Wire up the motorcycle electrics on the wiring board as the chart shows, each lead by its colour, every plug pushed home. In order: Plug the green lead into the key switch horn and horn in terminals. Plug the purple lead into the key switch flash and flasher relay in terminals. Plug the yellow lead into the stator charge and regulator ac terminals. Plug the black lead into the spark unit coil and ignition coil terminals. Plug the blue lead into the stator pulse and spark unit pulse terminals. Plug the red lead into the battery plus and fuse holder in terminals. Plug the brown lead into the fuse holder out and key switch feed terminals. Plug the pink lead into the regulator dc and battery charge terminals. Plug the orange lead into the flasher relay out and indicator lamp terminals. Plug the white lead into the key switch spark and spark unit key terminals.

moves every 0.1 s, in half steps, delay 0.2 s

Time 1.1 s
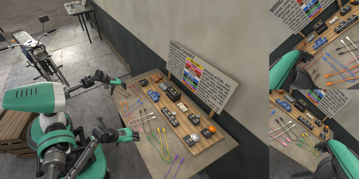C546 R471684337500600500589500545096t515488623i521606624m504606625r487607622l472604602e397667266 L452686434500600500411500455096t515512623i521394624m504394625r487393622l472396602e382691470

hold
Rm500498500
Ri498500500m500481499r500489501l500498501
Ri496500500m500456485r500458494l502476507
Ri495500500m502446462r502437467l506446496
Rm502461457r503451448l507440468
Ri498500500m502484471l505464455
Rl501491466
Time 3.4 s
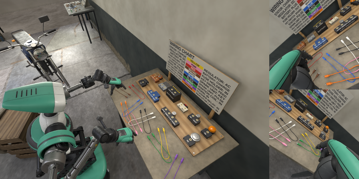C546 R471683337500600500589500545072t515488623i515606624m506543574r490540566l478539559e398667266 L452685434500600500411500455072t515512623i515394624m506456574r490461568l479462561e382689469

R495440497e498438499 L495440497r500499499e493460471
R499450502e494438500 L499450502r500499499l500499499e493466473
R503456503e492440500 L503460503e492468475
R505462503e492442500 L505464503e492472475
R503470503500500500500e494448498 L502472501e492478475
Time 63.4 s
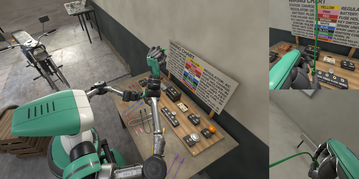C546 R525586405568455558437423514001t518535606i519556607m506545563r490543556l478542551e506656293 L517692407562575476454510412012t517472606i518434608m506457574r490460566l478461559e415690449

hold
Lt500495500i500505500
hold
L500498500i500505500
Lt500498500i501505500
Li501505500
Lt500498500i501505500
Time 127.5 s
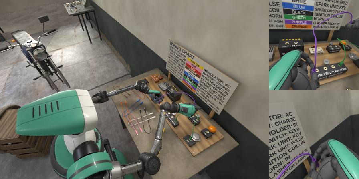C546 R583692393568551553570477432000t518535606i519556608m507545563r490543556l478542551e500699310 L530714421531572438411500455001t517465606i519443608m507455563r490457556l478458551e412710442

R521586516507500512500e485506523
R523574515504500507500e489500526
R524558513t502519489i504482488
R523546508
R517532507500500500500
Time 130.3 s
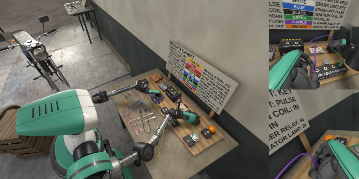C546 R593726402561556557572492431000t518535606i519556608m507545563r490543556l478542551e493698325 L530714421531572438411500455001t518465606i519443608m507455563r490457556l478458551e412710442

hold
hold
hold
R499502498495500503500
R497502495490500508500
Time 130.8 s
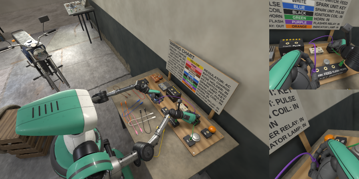C546 R593726401561556557572492431000t518535606i519556608m507545563r490543556l478542551e493698325 L529714421531572438411500455001t518465606i519443608m507455563r490457556l478458551e412710442

R495504495487502511500e507480506
R495504495486502513500
R497506497486502513500
R496510499488502513500
R496514499
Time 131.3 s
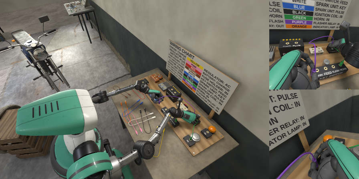C546 R592727401557564552572491431000t519535606i519556608m507545563r490543556l478542551e494694327 L530714421531572438411500455001t518465606i519443608m507455563r490457556l478458551e412710442

R496516499497500505500
R497520497e502496501
R499524498e502494501 L500500500
R499526498e499498504
R496524499e497500505
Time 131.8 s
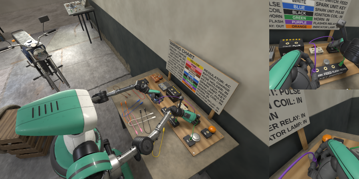C546 R592728401554569548572491431000t520535606i519556608m507545563r490543556l478542551e493689331 L529714421531572438411500455001t518465606i519443608m507455563r490457556l478458551e412710442

Re495502505
hold
hold
hold
hold
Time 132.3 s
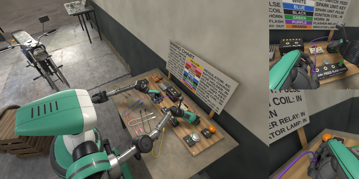C546 R592729401554569548572491431000t520536605i519556608m507545563r490543556l478542551e493689331 L529714421531572438411500455001t518465606i519443608m507455563r490457556l478458551e412710442

R499514498t499509495i502489494
R499508498t500500501i500499500
R499502498t500499500i500501500
R497496497t500498500i500501500e513504483
R490490491t500498500i500501500e523512463
R481482485501500498500t500497501i500502499 L501500498500498500500
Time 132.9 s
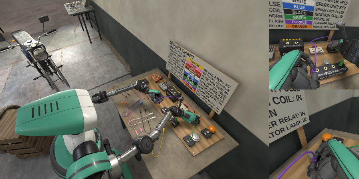C546 R592729400553570547572492431003t521534605i518558609m507545563r490543556l478542551e494689330 L529714421531572438411500455001t518465606i519443608m507455563r490457556l478458551e412710442

R476466481t498493501i499508499m500499504r500499504l501498502 L501498490500490500500
R478448482t498496500m500498507r500499503l500499503 L503500480502480501500
R485426486t498498500i500504500m500498507r500498506l501498505 L508502469502464501500
R492414483502500501500i500501500m500500506r500499504l500499504 L514502462502454499500
R508424463506500500500m500501504 L518500455502446499500
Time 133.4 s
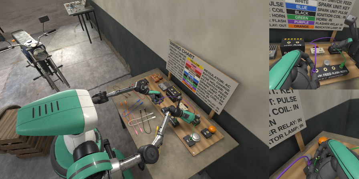C546 R587719396554569547572491431011t519528606i517566608m507543569r490541560l478540554e500692317 L531715418539573443417500444001t518465606i519443608m507455563r490457556l478458551e412712440

R524444436509500496500t499500500m500501503r500500502l500500502 L519500451502442499500
R536472412512500495500r500500502 L522500448502440499500
R540490405514498495500r500500502l500500502 L522500448502440499500
R541502403516498496500r500500502 L522500450502440499500e567506427
R537504409514500495500l501500501 L521500452502440499500
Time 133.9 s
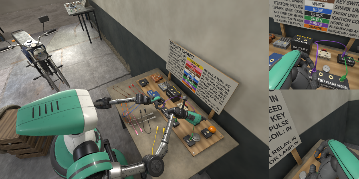C546 R592707383556565552572494430012t518528606i518566608m507543574r490541564l478540558e504692305 L536715409560573466449502414001t518465606i519443608m507455563r490457556l478458551e419717431

R532504420512500495500r500499501 L523500452502440499500
R526504435509500496500e497504441 L525504453502444501500
R519502451507500498500 L531516463504452501500e564466430
R513502468505500497500 L533528476504462501500e555458451
R506504485 L533536494502476501500e537464479
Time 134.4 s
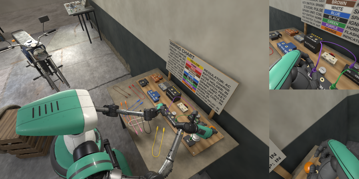C546 R601707363557557559572499431012t518528606i517566608m507543574r490540566l479540559e505696286 L542715399569572500497503400000t518465606i519444608m507455563r490457556l478458551e437717411

L528538505e521474497
L520532512e510484509
R499496502 L512522508e504488507
L505512503
L502504501500500500500
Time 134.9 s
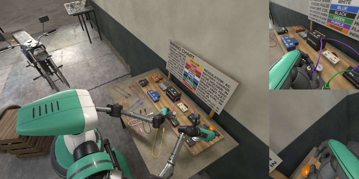C546 R602708360558556560572500431012t518528606i517566608m507543574r490540566l479540559e504696282 L550724399568572511511504401000t518465606i519444608m507455563r490457556l478458551e445708406

hold
hold
hold
L508502502
L515506504499500498500e510486503
L522508504e512482503
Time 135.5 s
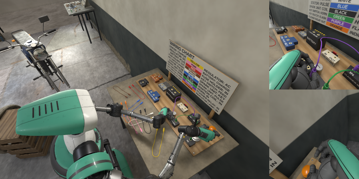C546 R602708360558556560572500431012t518528606i517566608m507543574r490540566l479540559e504696283 L550725399568572511511504401000t518465606i519444608m507455563r490457556l478458551e446708405

L522508504e512482501
L512506503e508488502
L504504501e502490507
L499506502e500492508
L500506500e500492506
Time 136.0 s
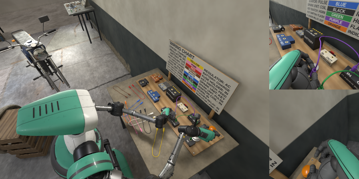C546 R602708360558556560572500431012t518528606i517566608m507543574r490540566l479540559e505696283 L555727400569571511511504401000t518465606i519444608m507455563r490457556l478458551e448704405

L500508500e500494506
L499508498e500496506
L498506499e498498506
L498504499e498500501
Le498500501
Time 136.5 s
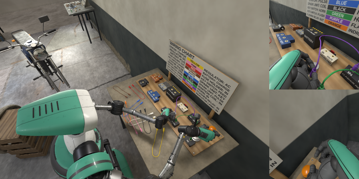C546 R602708360558556560572500431012t518528606i517566608m507543574r490540566l479540559e505696283 L555728400569571511511504401000t518465606i519444608m507455563r490457556l478458551e449703407

hold
hold
L500502500500500500500
hold
L498502499
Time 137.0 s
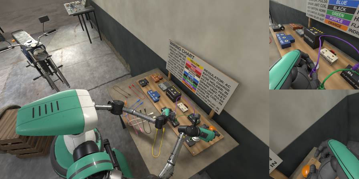C546 R602708360558556560572500431012t518528606i517566608m507543574r490540566l479540559e505696283 L555729400569571511511504401000t518465606i519443608m507455563r490457556l478458551e449702407

L494502498
L492504498
L490504497
L490506497
L495510497
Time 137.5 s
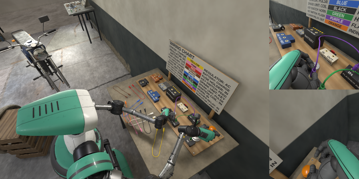C546 R602708360558556560572500431012t518528606i517566608m507543574r490540566l479540559e505696283 L554729400570571511511504401000t519465606i519443608m507455563r490457556l478458551e448703408

L497514497
L497518497
L497520497
L497522497
L499524498t501483491
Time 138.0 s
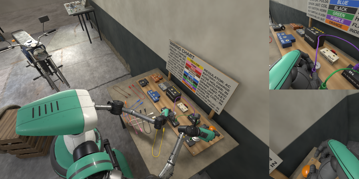C546 R602708360558556560572500431012t518528606i517566608m507543574r490540566l479540559e505696283 L553730400570571511511504401000t520465606i519443607m507455563r490457556l478458551e448704408

L499524498
L499524498
L499524498t500482490i503517490
hold
hold
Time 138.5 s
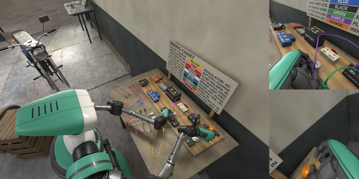C546 R602707360558556560572500431012t518528606i517566608m507543574r490540566l479540559e504696283 L553731400570570511511504401000t521464605i519443607m507455563r490457556l478458551e448704408

hold
R489494489493492502500t500498500i500501499 L499514498t499487494i503514492
R473486476486484505500 L499506498t500496498i501505497
R455476459475474508500i500501500 L497500497t500501500i501500500
R439470450468468510500 L494496498t500502500i500499500
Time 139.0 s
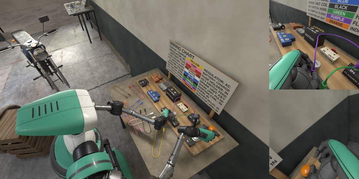C546 R599707358554559560575498434014t518527606i518567607m507543574r490540566l479540559e504696278 L554731400570571511511504401000t521464604i518442608m507455563r490457556l478458551e448704407

R429466441461462512500 L485490496t500502501i500499500
R425466440459458514500e482452412 L473482493501500498500t500503502i499498500
R425462440459456514500e480446420 L463462490t500503500i500498499
R425462440459458514500 L459444489t500501499i500497499m500500502r500501501l500501501
R423464440459458514500 L462422486502502501500t498500500m500501506r500502504l500500503e500484525
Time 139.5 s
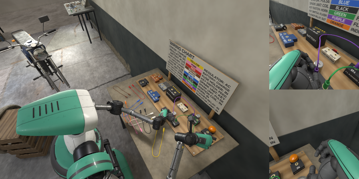C546 R582699343530581551592489463014t518526606i518567608m507544574r490540566l479540559e501687257 L549727398570571511511504401006t521468606i518439608m507455563r490457556l478458551e446705411

R423466440459458514500 L465408484503506503500i499498500m500502507r500501503l501502505e505476526
R423466440459456514500 L467410483508520508500t497501501m499501507r500501506l500501503e501472535
R427466441459458514500 L470428481515536514500m499500505r500501505l501502503
R437468450466464511500 L478452484518548517500t499501501m500499504r500501505l501501503
R446474461471470509500 L485476486520552518500m500500502r500500502
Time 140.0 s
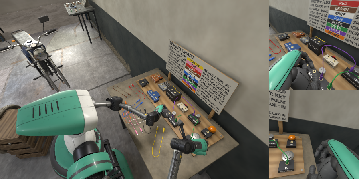C546 R562692327507597525600493502014t518526606i518567608m507544574r490540566l479540559e495677244 L540707394567574506497510401007t518469606i518436607m506457572r490460563l478460556e445700418

R460482471477478508500 L491490487520552518500r500500502l500500502
R474486481484484506500 L493496486520552518500m500500501e480482542
R486492490 L495498486520552520500e483478541
L495498486520552520500e484478535
L494498484520552518500e483480531
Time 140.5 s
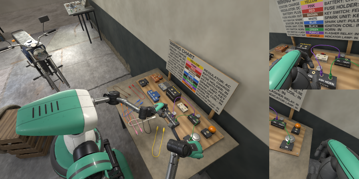C546 R552687320499600509598499520014t518526606i518567608m507544574r490540566l479540559e492673240 L537704390553584492452522415008t518469607i518436607m506457574r490460566l479461559e440696429

L494496484520554518500
L495502482520554518500
L496508484520552520500
L496516484520552520500
L496522484520552518500
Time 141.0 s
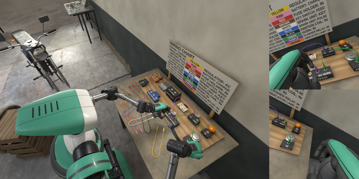C546 R552687320499600509598500520014t518526606i518567608m507544574r490540566l479540559e492673240 L535705385533593488416523451008t518469607i518436607m506457574r490460566l479461559e437691435

L494534484518552517500
L493546481518552517500e500490506
L495560482520552520500
L494566484520550518500
L496562484517544515500
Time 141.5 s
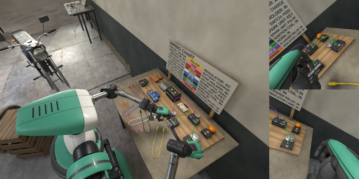C546 R552687320499600509598500520014t518526606i518567608m507544574r490540566l479540559e492673241 L533716381512599494401512497008t518469607i518436607m506457574r490460566l479461559e437688436

L495552486513536512500
L496538491510526509500
L498526493507518506500
L497514495503510503500
hold
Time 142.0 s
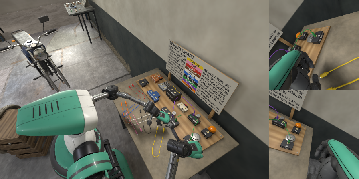C546 R552687320499600509598500520014t518526606i518567608m507544574r490540566l479540559e492673241 L532728378502600503403501526008t518469607i518436607m506457574r490460566l479461559e439690434

hold
hold
L502520499
L505542497
L505558497
L502554499
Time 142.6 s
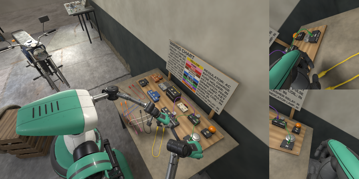C546 R552687320499600509598500520014t518526606i518567608m507544574r490540566l479540559e492673241 L532731378501600504404500528008t518469607i518436607m506457574r490460566l479461559e439690433

L501544498
L501534498e499508496
L502524499
L504516499
hold
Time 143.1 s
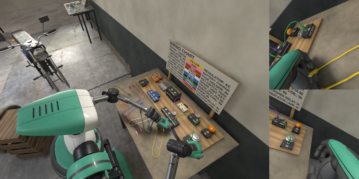C546 R552687320499600509598500520014t518526606i518567608m507544574r490540566l479540559e492673241 L532743377501600504404500528008t518469607i518436607m506457574r490460566l479461559e439695432

L500502500
hold
Li500501501
L500502500
Lt500495500i501505501
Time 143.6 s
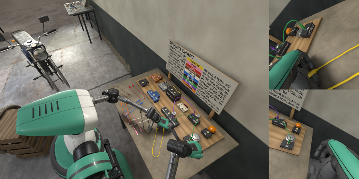C546 R552687320499600509598500520014t518526606i518567608m507544574r490540566l479540559e492673240 L533744377501600504404500528008t518469606i518436607m506457574r490460566l479461559e439696431

hold
Li500505500
Lt500501500
Lt501496497i501506497m500500499r500500499l500500499
Lt501489493i502512493m500500497r500500497l501500497
